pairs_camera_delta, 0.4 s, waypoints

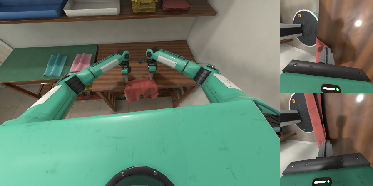R 96 -131 802, 4 75 66, -10 -66 75, 4. L -109 -112 793, 4 75 66, 0 -67 75, 2. Base. Camera 1467, 0 -45 -90

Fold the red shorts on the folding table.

R: position x=-2 y=-17 z=+15 rotation rx=-1.9 ry=+0.8 rz=-0.4 grip=+2 | L: position x=-3 y=-17 z=+14 rotation rx=-2.4 ry=+0.2 rz=+0.4 grip=-2 | base forward=+0 left=+0 turn_left=+0.0
